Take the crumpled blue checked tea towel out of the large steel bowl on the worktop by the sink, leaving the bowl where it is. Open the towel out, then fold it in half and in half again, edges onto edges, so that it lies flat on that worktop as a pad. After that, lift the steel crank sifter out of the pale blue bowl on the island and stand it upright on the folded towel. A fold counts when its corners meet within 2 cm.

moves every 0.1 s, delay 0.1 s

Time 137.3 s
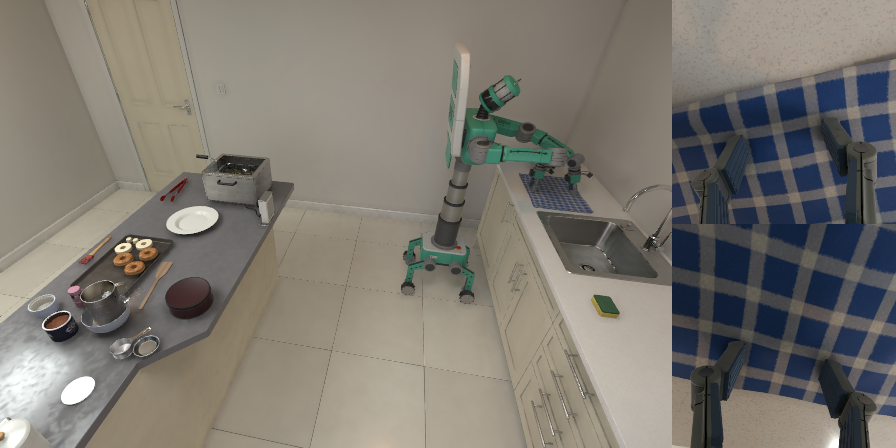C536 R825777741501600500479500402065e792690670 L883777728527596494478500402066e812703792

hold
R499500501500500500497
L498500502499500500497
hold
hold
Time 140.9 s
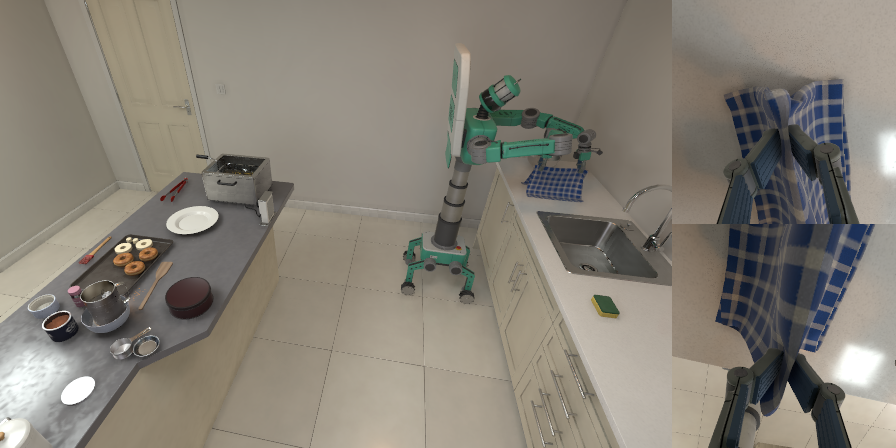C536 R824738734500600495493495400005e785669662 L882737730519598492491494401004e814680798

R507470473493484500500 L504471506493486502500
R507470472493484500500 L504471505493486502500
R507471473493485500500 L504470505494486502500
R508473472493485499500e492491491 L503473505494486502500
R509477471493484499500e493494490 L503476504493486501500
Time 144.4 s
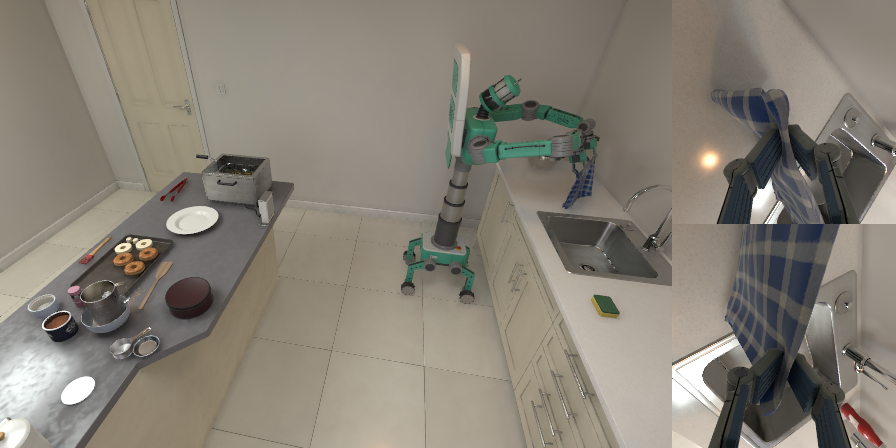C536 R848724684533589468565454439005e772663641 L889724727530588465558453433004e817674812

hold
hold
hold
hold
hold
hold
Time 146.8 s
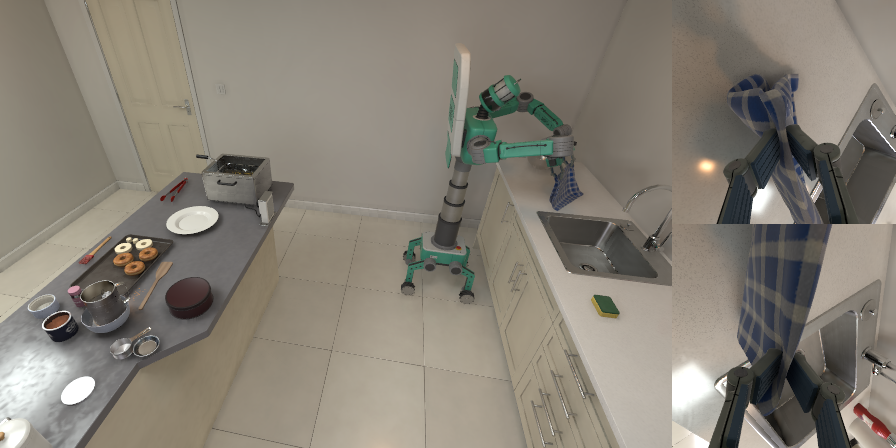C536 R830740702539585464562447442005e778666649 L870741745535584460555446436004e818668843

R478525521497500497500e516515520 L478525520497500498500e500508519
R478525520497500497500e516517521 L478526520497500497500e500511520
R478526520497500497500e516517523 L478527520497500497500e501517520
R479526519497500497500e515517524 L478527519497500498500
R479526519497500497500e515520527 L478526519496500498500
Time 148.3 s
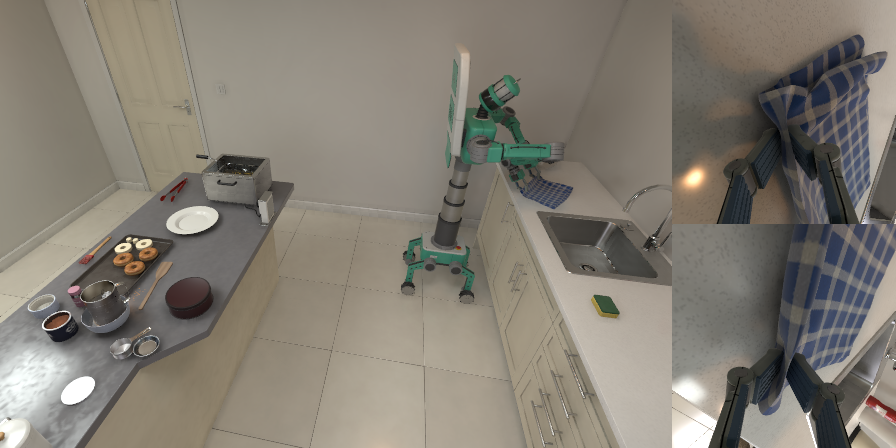C536 R805774726549574454554433449005e793689680 L845774768544574449549433445004e813702874

hold
hold
hold
R499499498 L500498498
R499499497 L500499497
hold
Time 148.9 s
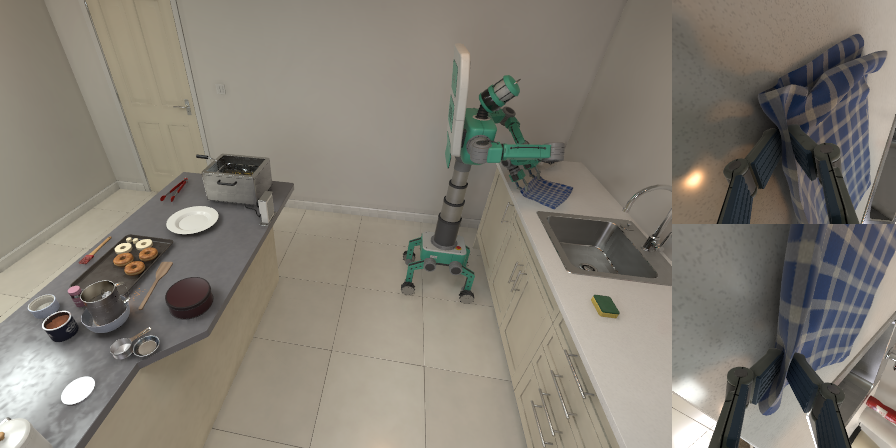C536 R805774725549575454554433449005e793688679 L845774768544574449549433445004e813703873

hold
hold
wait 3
R499498500500500499510 L498498500500500500510
R498498500500500499509 L498497500e499503501
R497497500 L497497501e499502501
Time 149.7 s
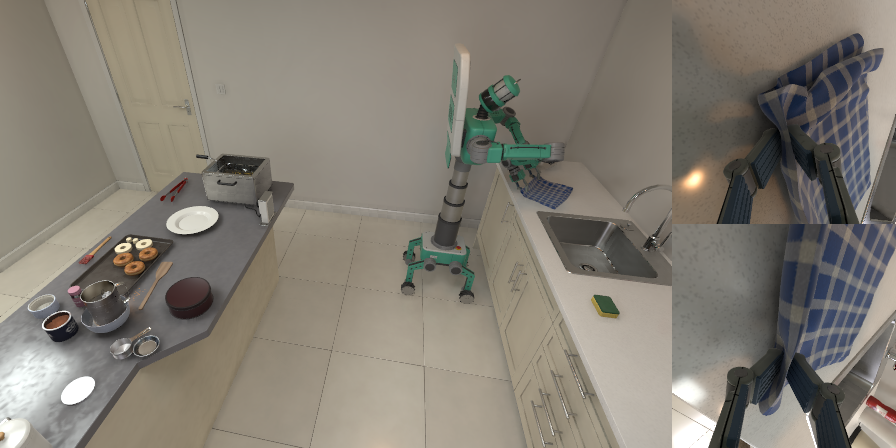C536 R805773725549574454554433449010e793688680 L845774768544574449549433445004e813703874

R497497501500500500511 L497496501500500500517e499500502
R497496502 L497495501e499500502
R496496502500500500511 L497495501500500500504
R496496501 L496496502
R497496501 L497496502
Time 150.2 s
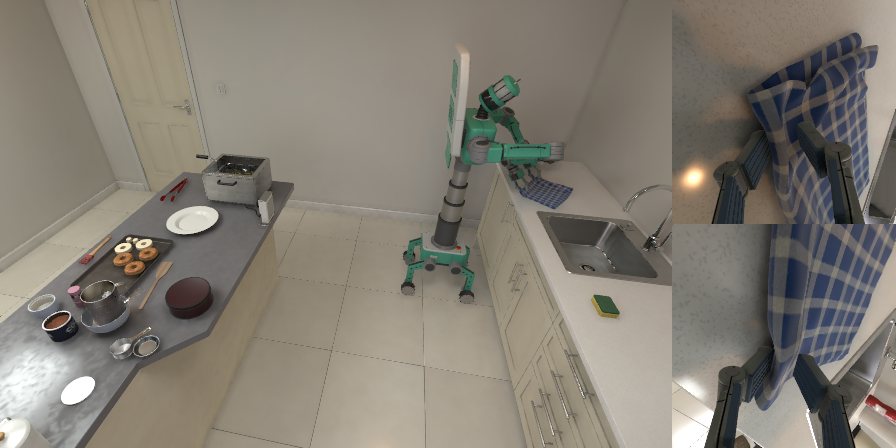C536 R804772726549574454554433449025e793688680 L844772769544574449549433445026e812703875

R497497501 L497497501
R497497501 L497497500
R496496502 L496496502
R494494504e500491510 L494493504
R490489507e500482514 L490488507
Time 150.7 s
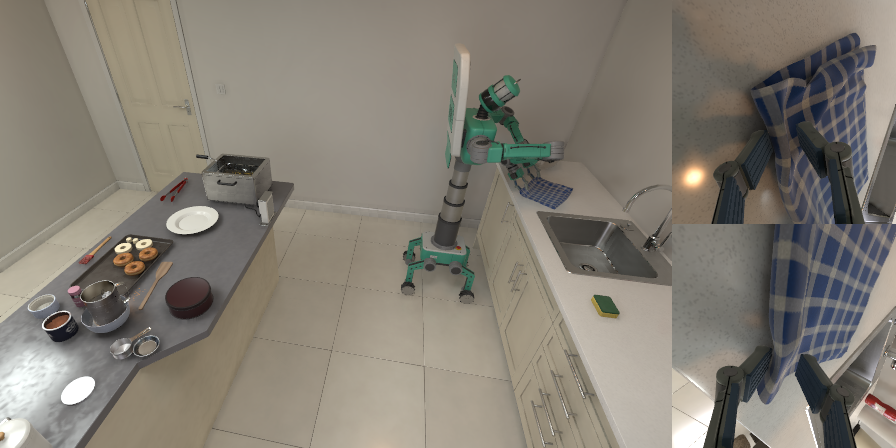C536 R802771727549574454554433449025e793686683 L843771770544574449549433445026e811702877

R487484508501501501500e499483510 L488483510501501501500
R490477503504505503500e497485493 L492477510504504502500
R495471494507509505500e494483476 L498471507508507504500
R500464483510513507500e490482456 L505464503512510507500
R504459475513516509500 L509459500514512509500e503450485
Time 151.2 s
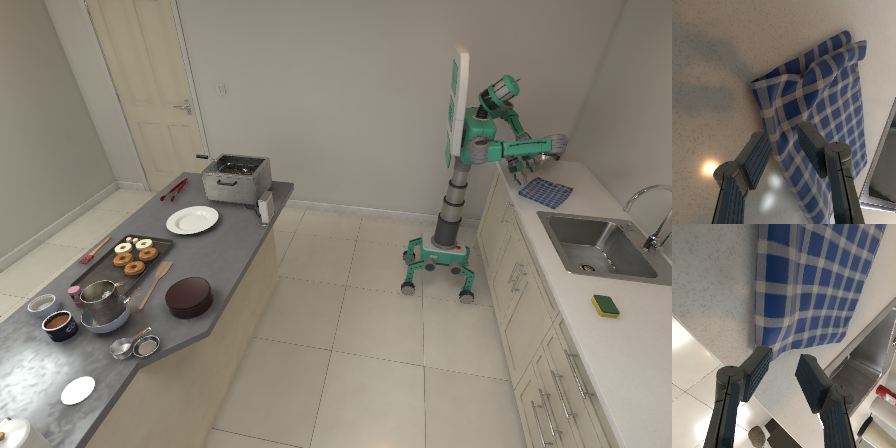C536 R799758727539581456551442437025e791676676 L841759775535581453547442434026e810687879

R505457472514517509500 L511456499515513509500e502456483
R504457473514518509506 L508455500516514508506e502466482
R500457474514518506500 L502455504515516506500e500472485
R497458473514519503510 L494456510515517503510e497475490
R492459472514519499500 L485457515514518499500e493476497
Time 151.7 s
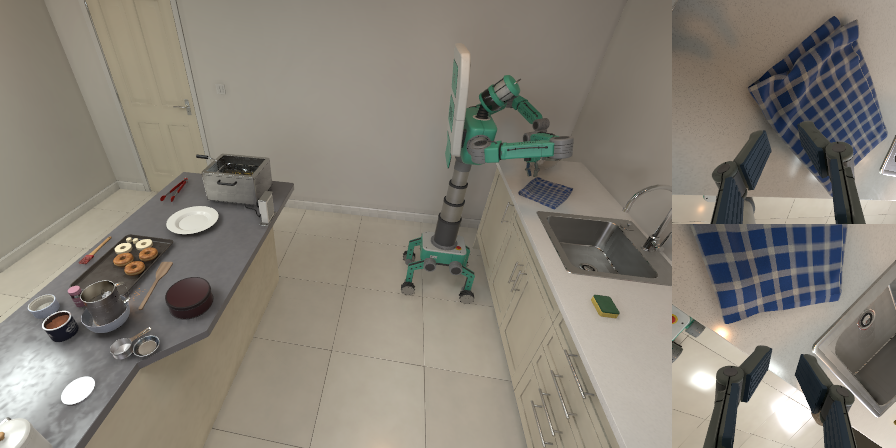C536 R801736713516594471533468411027e778668647 L844737777515594471532467411036e809669873

R487460472513520497513 L478457518514520497505e491477502
R485460471513521496500 L475458520514521496500e489477503
R486460471513520496500 L476459521514520495500e488477503
R487462472512519496500 L477461520514520495500e488479503
R488464475511518496500 L478463518513518496500e489481502
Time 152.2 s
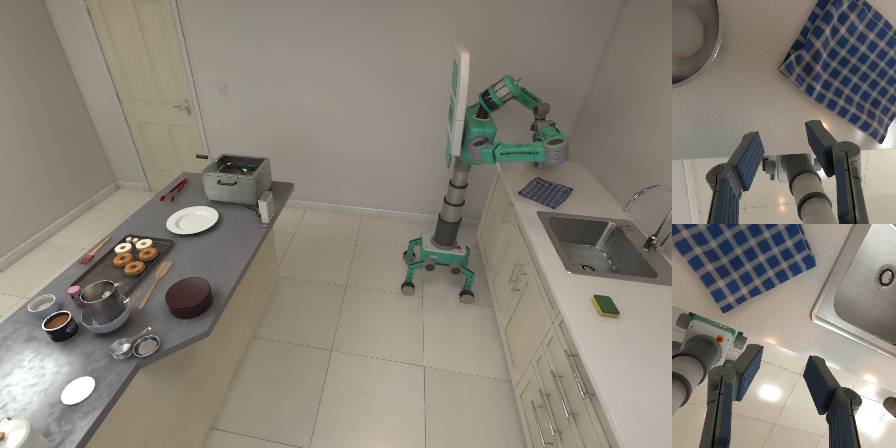C536 R795715698515598490497490401040e756664624 L832716788515598489496489401041e803657876

R491473481508514497500 L483472514510514497500
R494482487505509498503 L489481509507509498503
R497491494502505499500 L495490505504505500503
L499496502501502500503
L500499501500500500500
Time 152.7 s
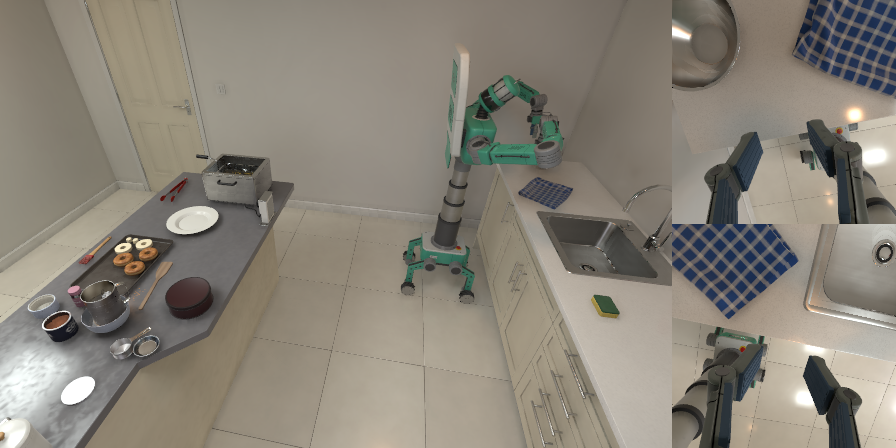C536 R792707692518598497481500402043e746664618 L827707792517598497480500402044e799652877

hold
hold
hold
R499498501
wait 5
L499498501
hold
hold
L498499501
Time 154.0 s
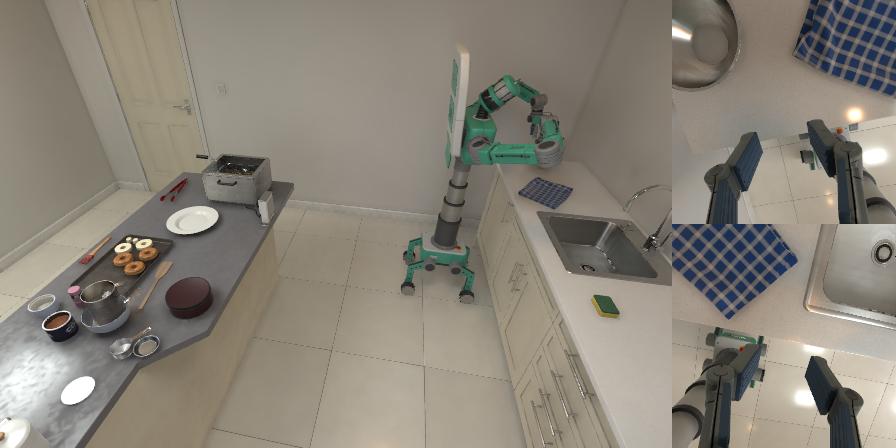C536 R792707692518598496481500402043e746664618 L827707792517599497481500402044e799652876

R499499501
R499499501500500500540 L499499501500500500540
R498498501500500500540 L499499501500500500540
R498498501500500500540 L499499501500500500540
R499498501500500500540 L499498501500500500540
R499499501500500500540 L499498500500500500540
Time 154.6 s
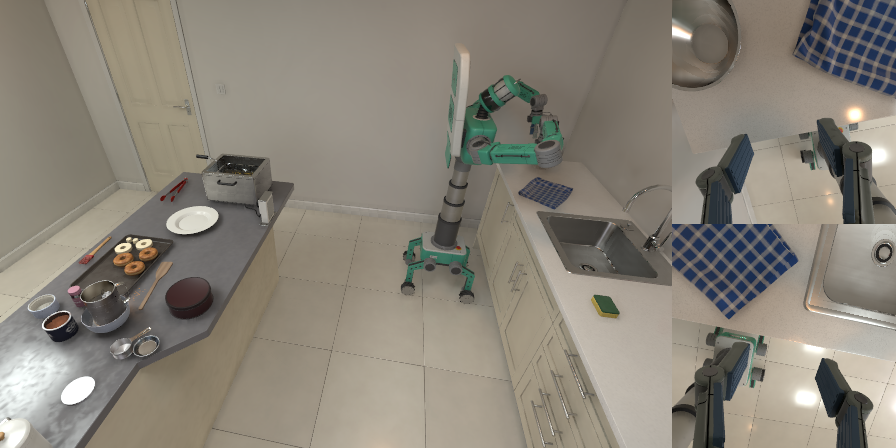C536 R792707692518598496481500402082e746663618 L827707792517599497481500402082e799652877

R499499500500500500533 L499499500500500500532
hold
hold
hold
hold
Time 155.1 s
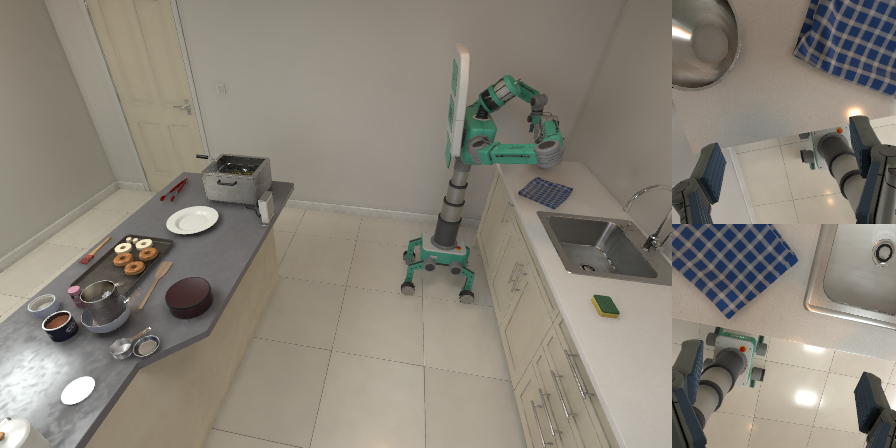C536 R792707692518598496481500402116e746664618 L827707792517599497481500402116e799652877

hold
hold
R502503501500501500487 L503502496500501500489
R507508501501503501474 L509507490500503499477
R514515500501505502500 L517515481500505499500
R519520500501507502461 L524521475499507499466e519512476
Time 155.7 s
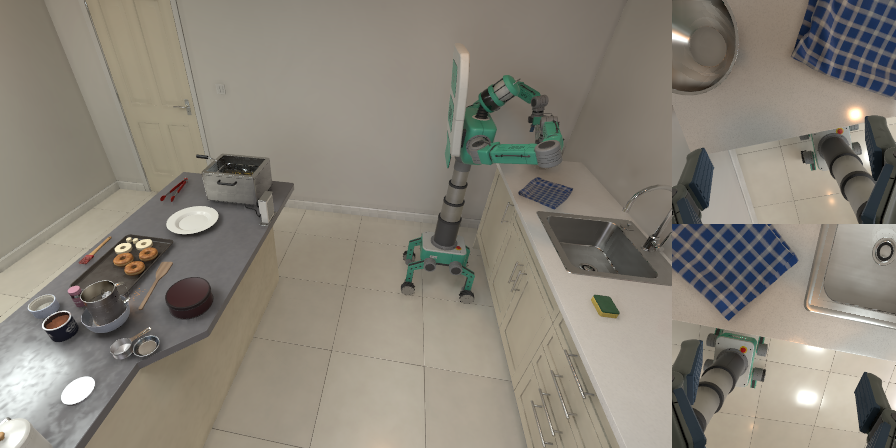C536 R794710692516599496478500402116e748665619 L830710789517598496478500402115e802652872

R522525500501508502500 L528525470499509499500e522516471
R523526500501509502460 L529526468499509499481e522518468
R523526500501509502480 L529526467499509499500e520517466
R523526500501509501483 L529526468499509498488e519520465
R523525500501509501500 L530526468499509498500
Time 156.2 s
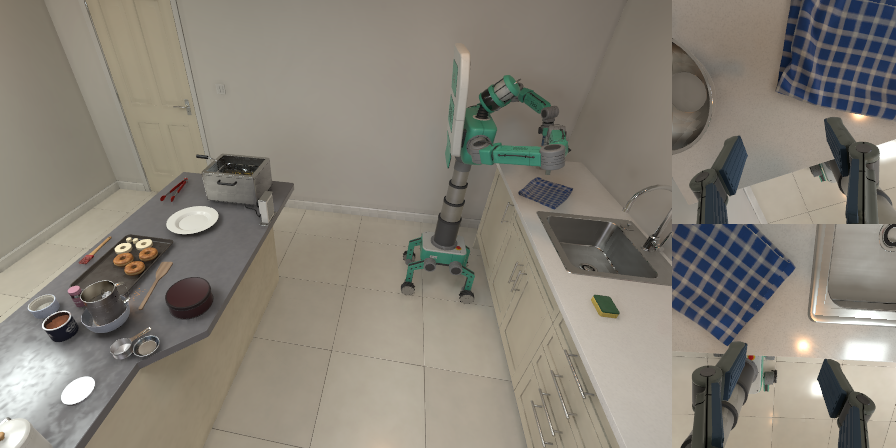C536 R807724692511599496464500407059e757671622 L845724773517598493463500407066e813661856

R523526500501509502486 L530526468499509498488
R524526501501509502500e517516509 L530526468499509498500
R523526501501509502494e517519509 L530526468499509498495
R523526501502509502500 L530526468499509499500
R523526500502509501500 L529526469499509499500
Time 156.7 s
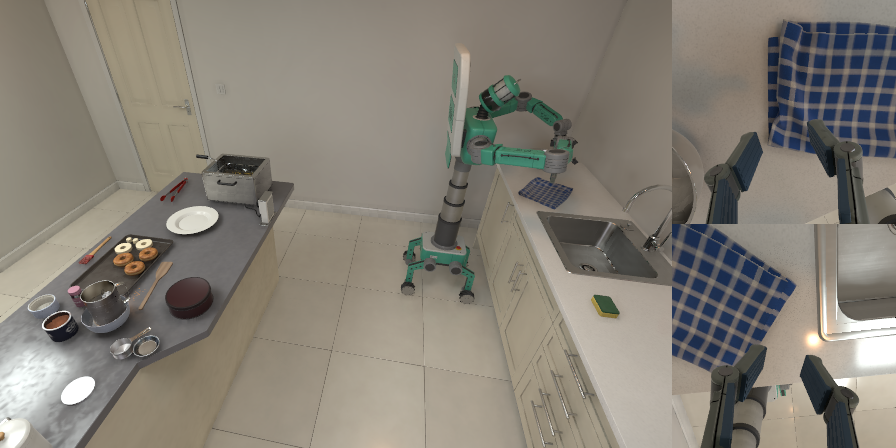C536 R820739692506600496449500414033e765678627 L862738756517598490449500414043e819672836

R522528499501510501500 L529528469499510498500e505534459
R521529498501511502500 L528529471499511498500
R520529498502511502500 L527530473499511499500
R518527498502510501500e512520510 L524527476499510499500
R513521498501507501500 L517521481499508498500
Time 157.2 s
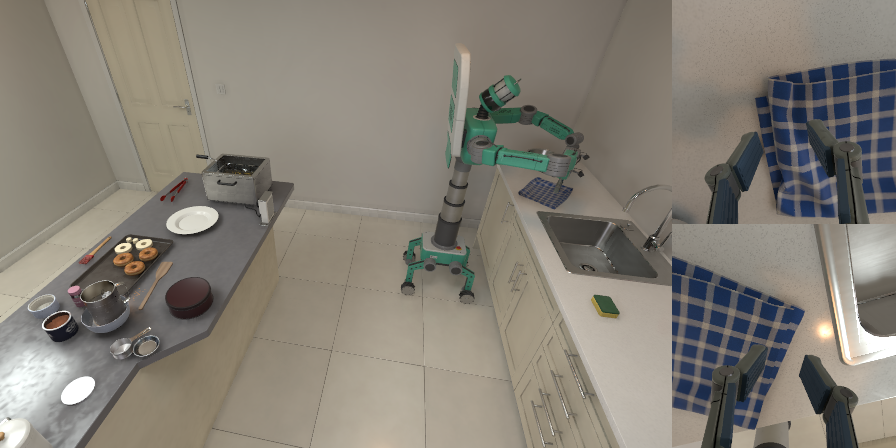C536 R832754690501600499433500425033e772686633 L877754740514598487434500425043e820689814

R508513499501505500500 L511513488499505498500
R503504501 L505505495
R500500502 L500500500500501499500
R499498502500500500500
hold
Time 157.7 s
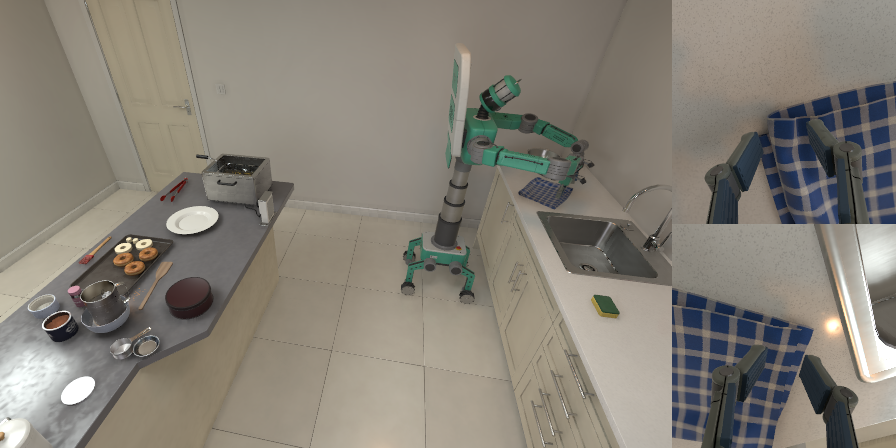C536 R835760690500600500429500430033e773689634 L882760735515598485429500430043e818693807

L499498502
hold
hold
L498497502
R499498502 L498497503
hold
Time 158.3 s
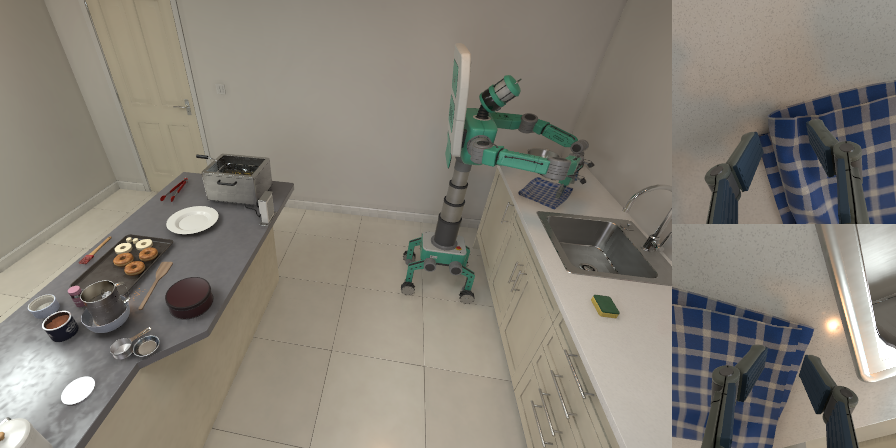C536 R835760690500600500429500430033e773689634 L882759735515598485429500430043e818693808

hold
hold
R500503501 L499502502
R501509501 L499508502
R502517501 L500516503
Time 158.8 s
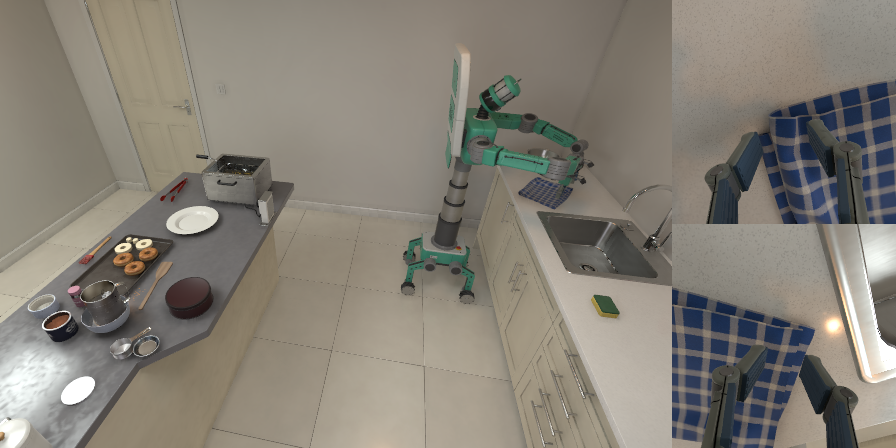C536 R835762690500600500429500430033e773689634 L882761735515598485429500430043e818694807

R503523501 L500521503
R503524500e506517506 L500521503499500500500
R503521501 L499519502
R501517501 L499516502
R499513501 L498512502500500500500
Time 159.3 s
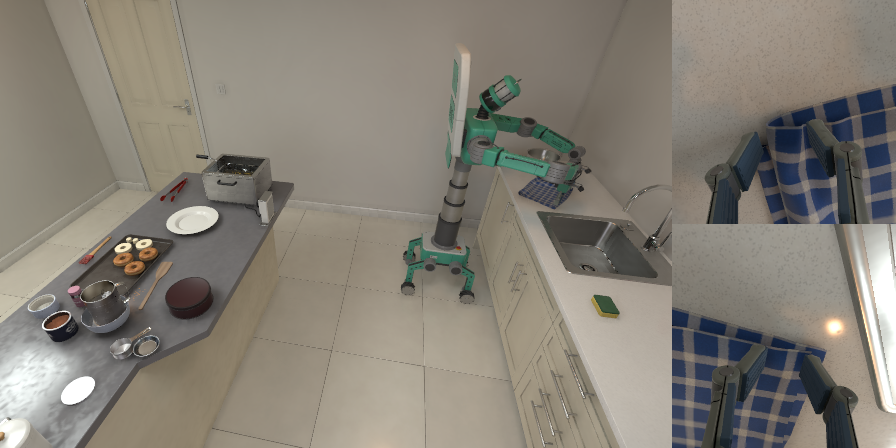C536 R837774690500600500429500430033e775695636 L883772736515598485429500430043e818700805

R499508500 L498508502
R499504501 L498504502
L498501502
R499501501499500500500
hold
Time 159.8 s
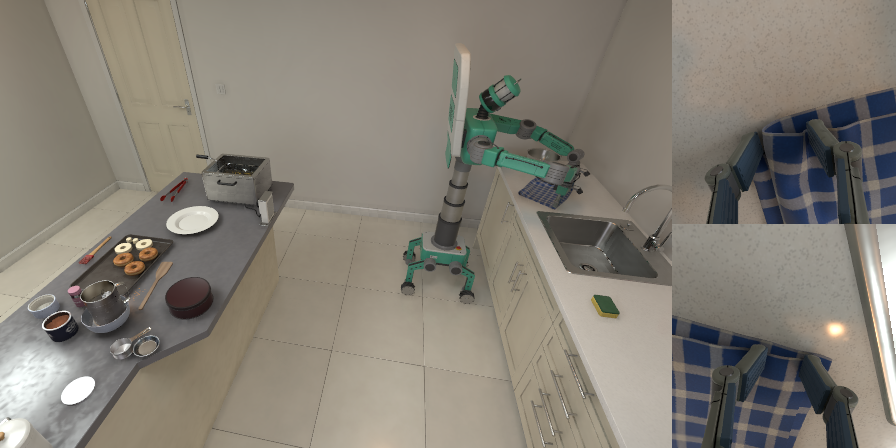C536 R837776690500600500429500430032e776696637 L883775736515598485429500430043e817702804

R499500501
R499500501500500500491 L498498502500500500490
L498498501
R499500502500500500490 L498498501500500500490
R500500502
R501500503499500500490 L497499501500500500490
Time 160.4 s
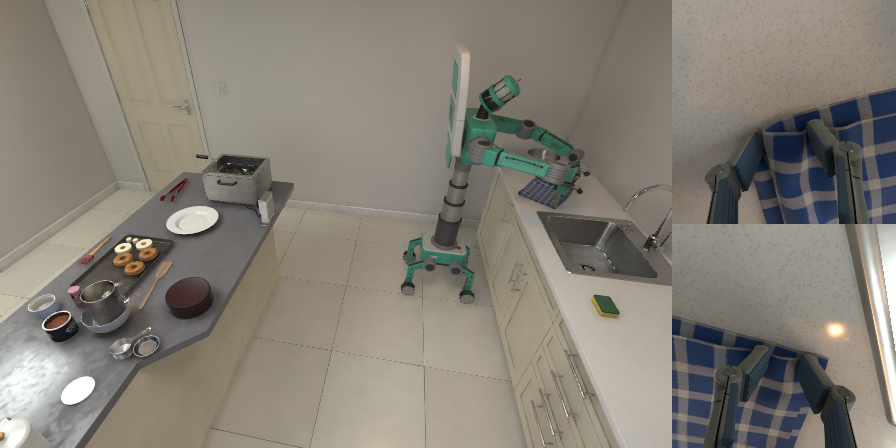C536 R838776690500600500429501430023e776696637 L883775736514598485429500430033e817702804

R501500503499500500490 L497498501500500500490
R501500504500500500493 L497498501500500500490
R501500504 L497498501500500500490
R501501504500500501495 L497498500500500500491
R501500504 L497498500499500500494
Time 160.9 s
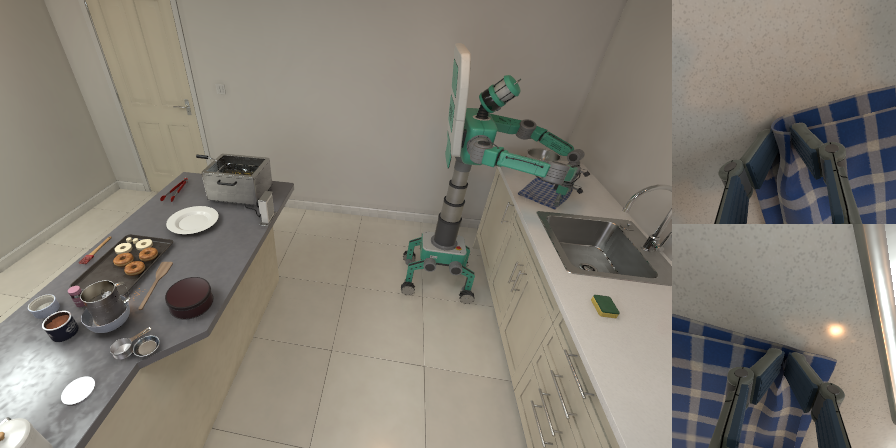C536 R839776691500600500429500430004e777696639 L882775735514598485429500430010e817702804

R501500503 L497498501499500500495
R501500502e503506504
Re501506502
R499500502
L498498501500500499490
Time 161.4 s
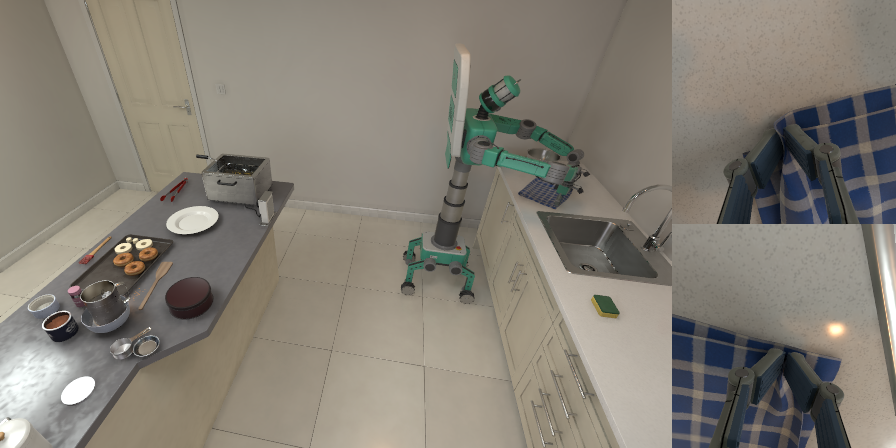C536 R839776692500600500429500430003e777697639 L882775735514598484429499430004e817702804

hold
hold
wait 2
R499499501500500500510
R498499500500500500524
R497498498
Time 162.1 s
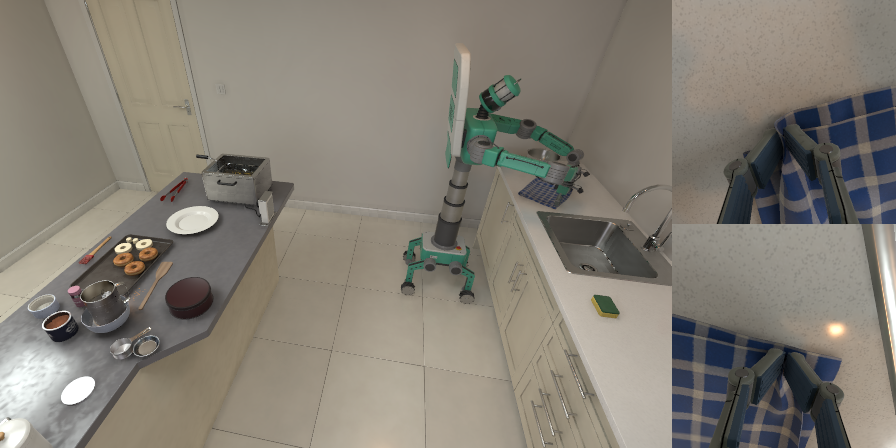C536 R840776692500600500429500430004e777697639 L882775735515598485429500430004e817702804

R495497497499500499532
R494497496
R495497496500500500507
R495496497
R495496497
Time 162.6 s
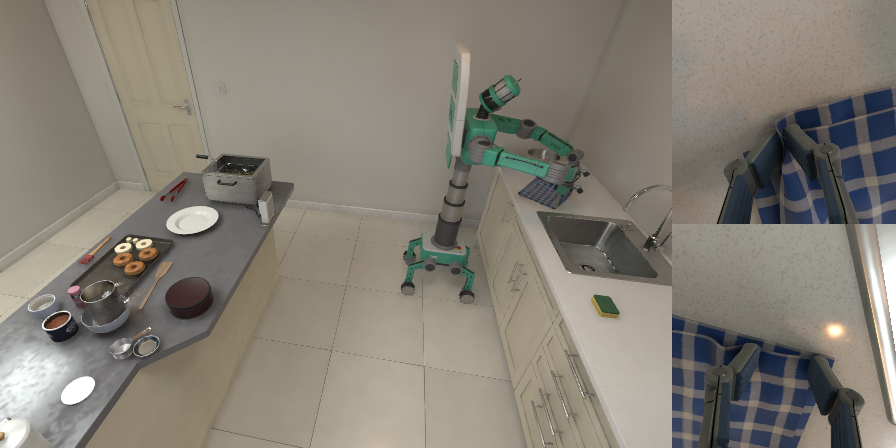C536 R838776690500600500429500430047e775696637 L882775735515598485429500430004e817702804

R496496498
R497497499
R498499501
R499502501
R499504501
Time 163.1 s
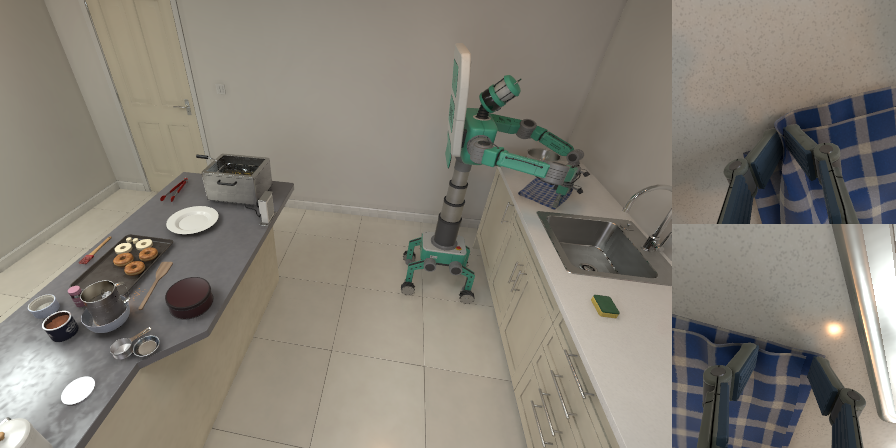C536 R836776688500600500429500430047e775696636 L882775735515598485429500430004e817702804

R499504501
hold
hold
hold
R499501501499500500490
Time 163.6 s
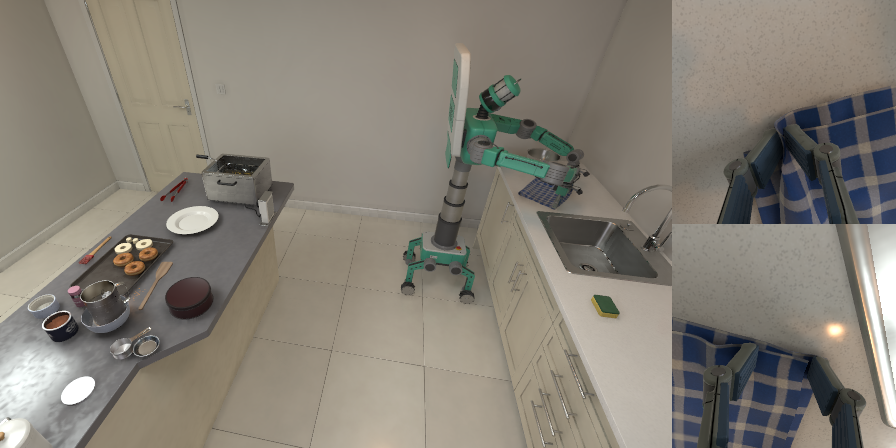C536 R837777688500600500429501430047e775696636 L882775735515598485429500430004e817702804

R500501501499500500490
R501501502500500501490
R501501503500500501500
R501501503499500500490
R501501503499500500490
